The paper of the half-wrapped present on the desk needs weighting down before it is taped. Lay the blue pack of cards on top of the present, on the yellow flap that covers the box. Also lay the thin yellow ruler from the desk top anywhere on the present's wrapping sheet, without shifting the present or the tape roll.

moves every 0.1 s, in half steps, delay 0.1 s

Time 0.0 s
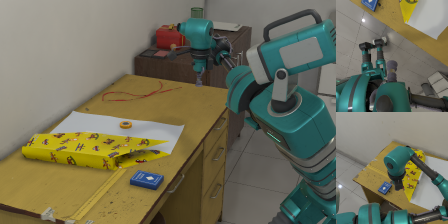C524 R527649629500600500460500592040e546637688

hold
R489510492e505486497
R474528478500502500500e515464495
R460544467500506500500e509452487
R449554461500512500500e488452479
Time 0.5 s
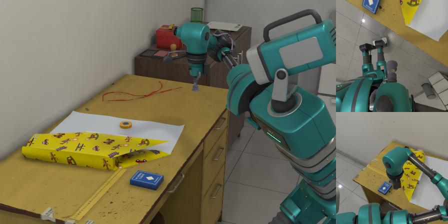C524 R523653626500600500462500592040e548633688

R444558456500516502500e470452469
R442560453498520502500e463450462
R442562455498522502500
R444564456498522502500
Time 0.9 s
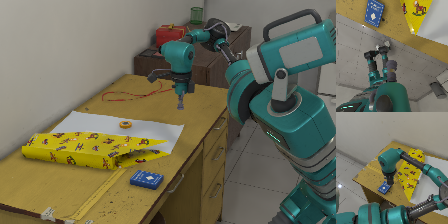C524 R511666617501600501474500597040e542621681

R446564456498524502500
R445566458500524502500
R447566459498524502500
R449568459498524502500
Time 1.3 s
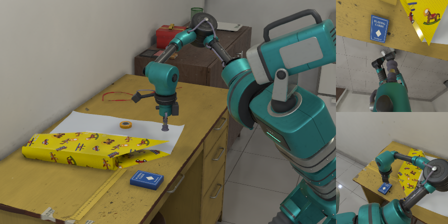C524 R498681608501600501491499600040e530613668

R453572462498522502500
R456576464498520502500
R464572474500516502500
R477564483500512502500
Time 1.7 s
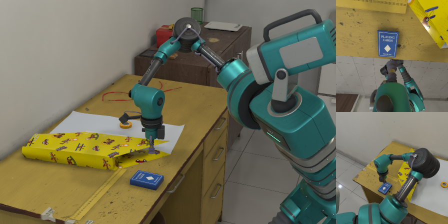C524 R488697600501600501507499600040e516614654

R489542492
R496516497498502502500
hold
R500500500
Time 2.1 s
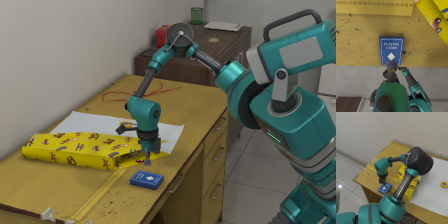C524 R486705598500600500511500599040e511618649

R500502500500500500460
R496516501
R489540502
R489552502e477534491
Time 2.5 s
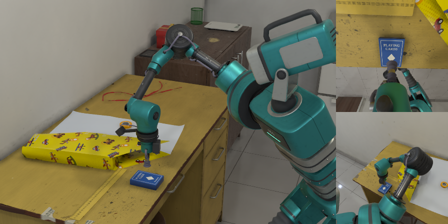C524 R485707598500600500511500599000e510618649

R494548501e480540500
R498534500e487530503
R500522500
R502512500
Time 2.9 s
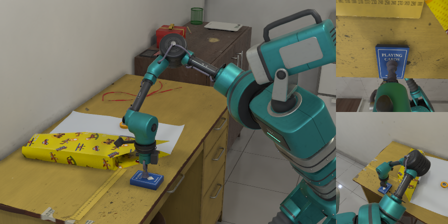C524 R484717598500600500511500599000e506626648

hold
R502496500
R502482500
R497458504
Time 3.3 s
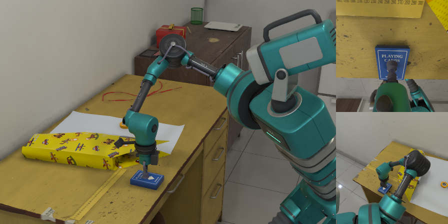C524 R484716598500600500511500599000e506626648

R493438507
R487434512
R482442519
R485464515
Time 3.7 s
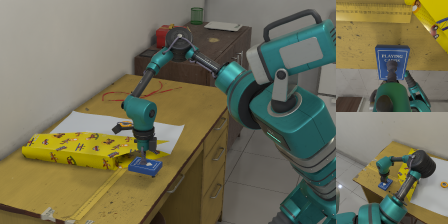C524 R482703600500600500511500599000e510622653

R493486507
hold
hold
R497498504
R477490522
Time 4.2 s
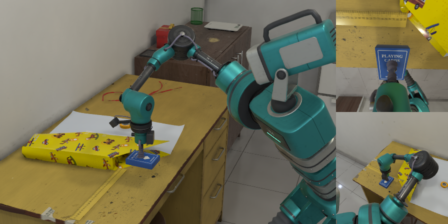C524 R481700602500600500511500599000e512621655

R455482542
R439480559
R429482569
R424488572
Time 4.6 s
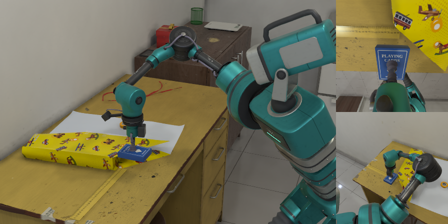C524 R472697610500600500511500599000e514623659

R422494572
R424498572
R424502572
R427512569
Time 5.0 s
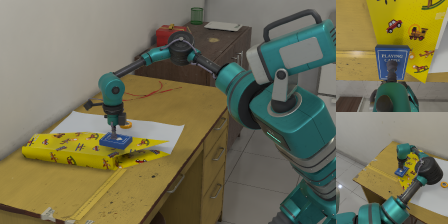C524 R455695627501600499511500599000e513628661

R434524562
R457534540
R480540516
R493532505
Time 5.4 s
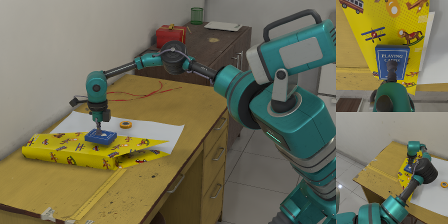C524 R442700640501600500512500599000e507635657

R498520500500500500530
hold
hold
R500502500
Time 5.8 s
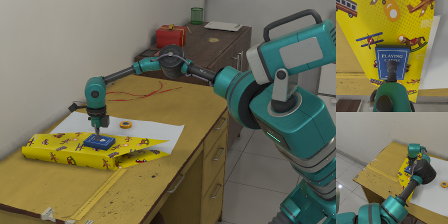C524 R441705640500600500511500599040e506638656

R500502500
hold
hold
hold
R501478494
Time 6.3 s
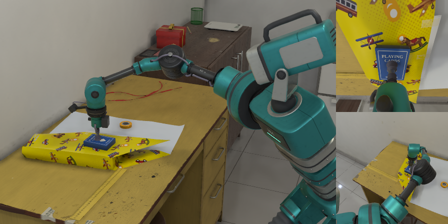C524 R441705640500600500511500599040e506638656

R502458482
R508462453
R511476425
R512490411
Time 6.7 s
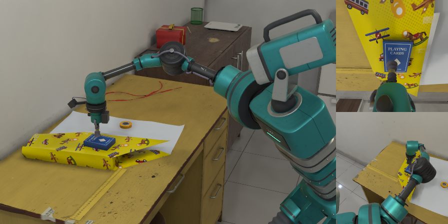C524 R442699635500600500511500599040e506634655

R515500405
R516506403
R514508403
R515510405e482508458
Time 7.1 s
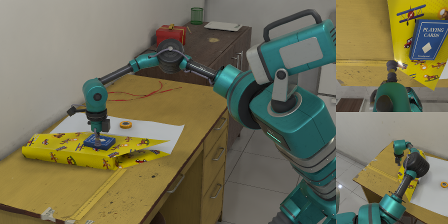C524 R445698614500600500511500599040e503630646

R515510405e481520461
R515518407e480526457
R514526413e480534457
R509538435e483538464
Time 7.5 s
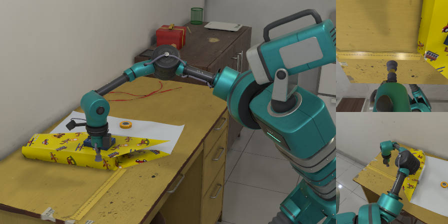C524 R448701593500600500511500599040e499633636

R506542458e487534473
R502526480e495518487
R501508496
R500500500
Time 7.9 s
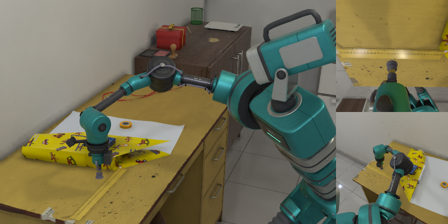C524 R449708583500600500512500599040e496640630

hold
R500506500500500500460
R499526496
R497548493
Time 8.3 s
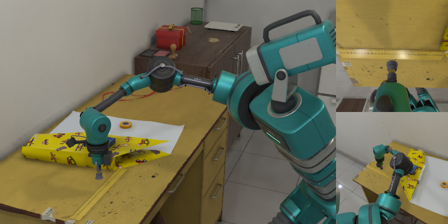C524 R449709582500600500512500599040e496640630

R497552493
R500544498
R500530500
R500520500
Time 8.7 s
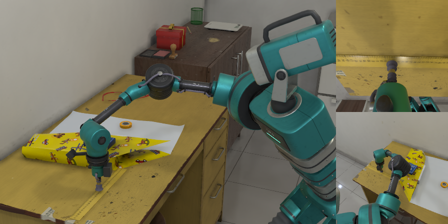C524 R449719581500600500512500599000e495646627

hold
R500502500500502500500
R500484500500504500500
R500460500500510500500
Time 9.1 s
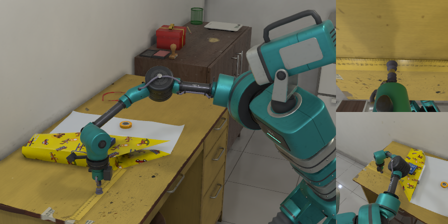C524 R449721581500600500512500599000e495647626

R500438500500522500500
R500428500500530500500
R500426500500530500500
R500432500500526498500e507470506
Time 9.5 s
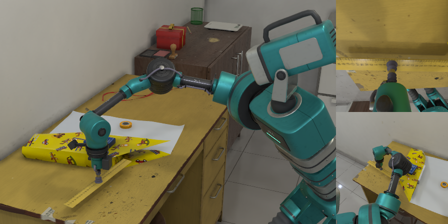C524 R449709581500600500527500596000e496640628

R502460500500516498500e503486505
R500488500
R500500500
hold
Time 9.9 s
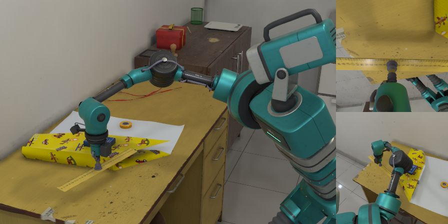C524 R449700581500600500539500592000e497636629

R501498506
R502494529500506500500
R507490557500514500500
R508488579500522500500
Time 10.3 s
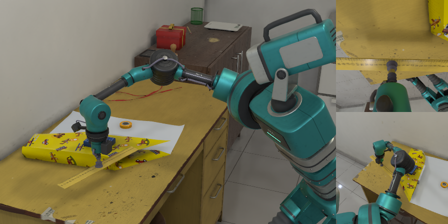C524 R450699586500600500542500591000e498635632

R510486592500528500500
R511486596500530500500
R511490596502532498500
R509494594502534498500
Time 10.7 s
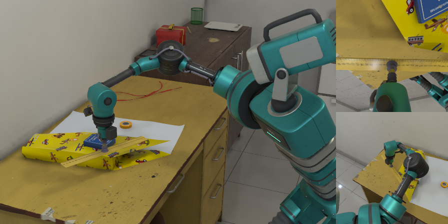C524 R452696606499600500560501580000e503632648

R510496590500534500500
R511498588500534500500e535514560
R509500586500534500500e533522556
R507500585500534498500e533518548
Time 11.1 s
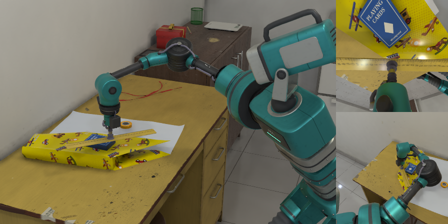C524 R454695626500600500579501561000e511633662

R509500586502534498500
R511500586502534500500
R511500588500534500500
R510500592500534500500
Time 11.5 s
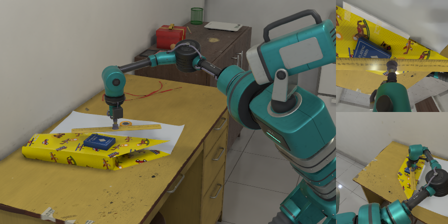C524 R457695646500600500593500538000e519638672

R509500596502532500500
R511500596502530498500
R511506594502528498500
R508532579502522500500
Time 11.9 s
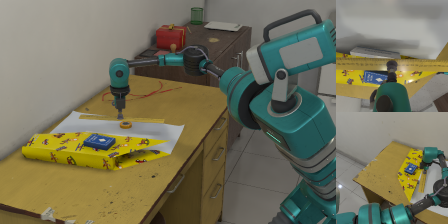C524 R459695667500600500599500514000e527644680

R504560560502516500500
R503580533
R500584510500502500500
R500570500
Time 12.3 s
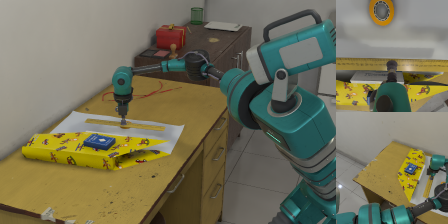C524 R461710678501600500600499504000e529649682

R500552498
R498532500
R498518500
hold
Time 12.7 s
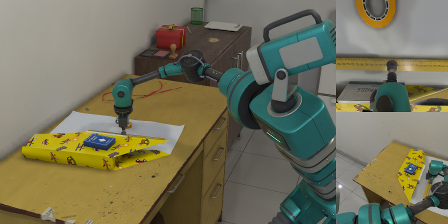C524 R460720678501600500600499504000e526650680

R500502500
hold
hold
R500498500500500500530
R500496500
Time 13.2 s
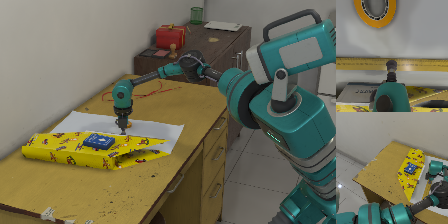C524 R460721678500600500600500504000e526650680

hold
R500496500
R500490500
R500482500
